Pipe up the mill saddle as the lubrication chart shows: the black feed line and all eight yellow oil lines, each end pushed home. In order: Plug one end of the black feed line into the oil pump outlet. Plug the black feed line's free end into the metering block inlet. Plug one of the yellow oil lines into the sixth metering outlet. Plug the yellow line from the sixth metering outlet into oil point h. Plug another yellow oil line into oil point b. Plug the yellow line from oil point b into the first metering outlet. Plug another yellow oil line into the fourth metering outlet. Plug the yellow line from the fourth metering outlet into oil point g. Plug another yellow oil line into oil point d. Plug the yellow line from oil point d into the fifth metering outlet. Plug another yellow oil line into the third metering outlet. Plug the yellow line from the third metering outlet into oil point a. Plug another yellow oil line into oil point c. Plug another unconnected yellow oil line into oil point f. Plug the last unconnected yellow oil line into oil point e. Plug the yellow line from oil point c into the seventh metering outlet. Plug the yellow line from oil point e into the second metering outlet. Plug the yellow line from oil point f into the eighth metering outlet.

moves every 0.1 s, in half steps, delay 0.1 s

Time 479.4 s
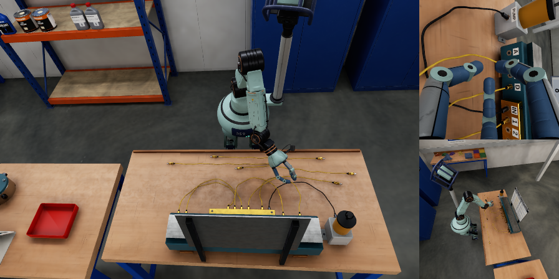C551 R566800421556554436454457423021t500482647i516509647m484509647e522691503

R595514510506466504500
R600516510506466504500
R599520509504466505500
R598522507504466505500
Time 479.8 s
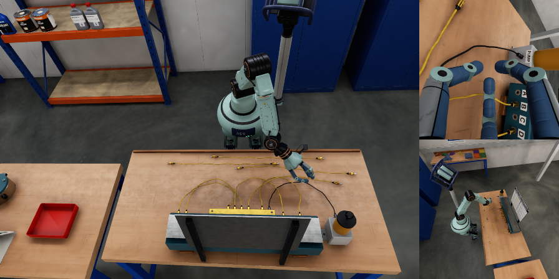C551 R588803424567559455477459412021t500482647i516509647m484509647e529695499

R594528506504472505500
R587532506503478503500
R586538509503480501500
R580542509500484500500
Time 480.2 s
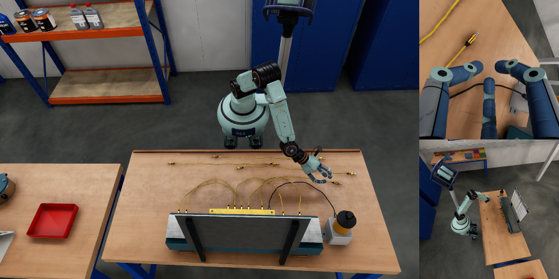C551 R609810425572563471498460408021t500482647i516509647m484509647e538703492

R560548508500490500500
R538550505500494500500
R518540502
R506528500
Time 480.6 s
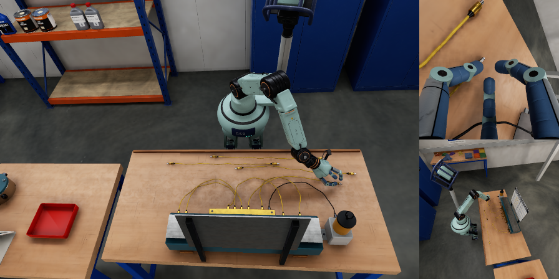C551 R622820427574563478506461408021t500482647i516509647m484509647e547712487

R502516499
hold
hold
hold
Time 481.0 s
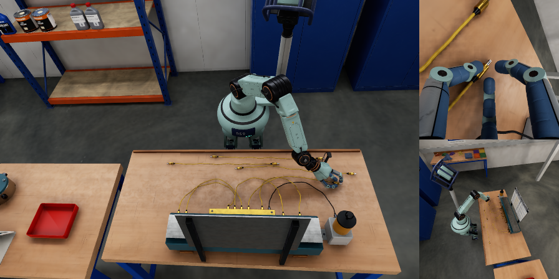C551 R623824427575563478506461408021t500482647i516509647m484509647e548715485

R501506504
R502514506500502500500
R503514503
R502510499
hold
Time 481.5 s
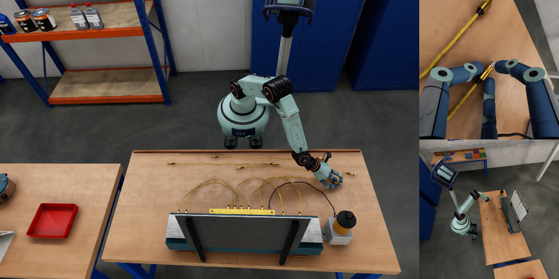C551 R624826428574563478506461408020t500483646i516509647m484510647e549716485

Rm499499500
Rt500503501i496498500m504496500
hold
Rt500499500i498499499m501498499
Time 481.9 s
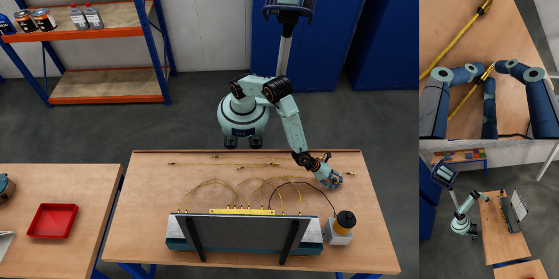C551 R624826428575563478506461408017t500485646i515508647m486510647e549716485

Rt500501499i495497497m504496497
hold
Ri496498498m504496498
hold
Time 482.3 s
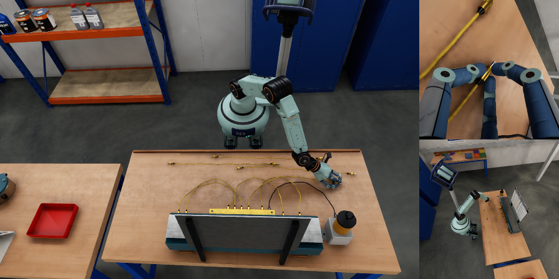C551 R624826428574563478506461408010t500487645i510506645m488508646e549716484

hold
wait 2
R499496498
R500490500
R497482510500496500500i500500501m502497499
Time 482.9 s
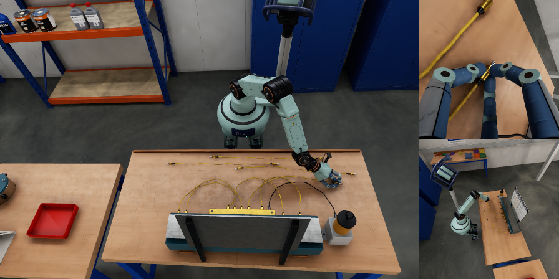C551 R624826428574563478505461408009t500486645i508505644m489508646e549716485

R493480526499492498500i501501501m501497499
R483484551499484496500t500502499
R476488573500474494500
R474496586500470494500
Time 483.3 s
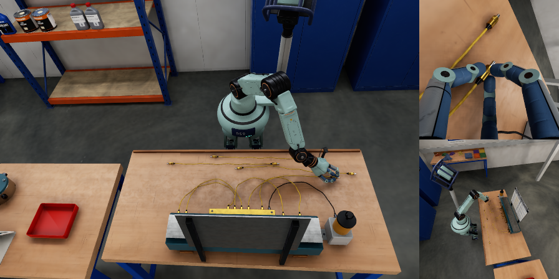C551 R621822436577561484513460409009t500486646i509505645m489508646e547712487

R475500594500468494500
R473504595501468496500
R469504590502470495500i499499500m503498499
R476504573502474495500t500501500i499499499m503499499
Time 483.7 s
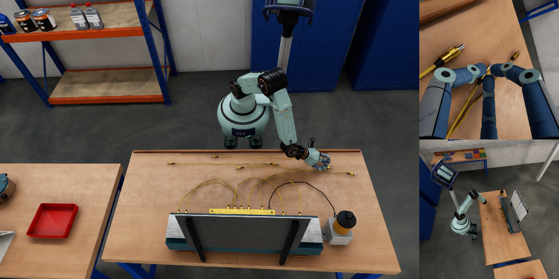C551 R616822457581558502531459414007t500488645i509506645m490505645e544708489

R484504550501480496500t500499502i502501502m498502502
R493506526501488497500t500499501i499500500m501500500
R499510509t500498501i503502501m498502501
R503512501t500500501i502501501m498501501
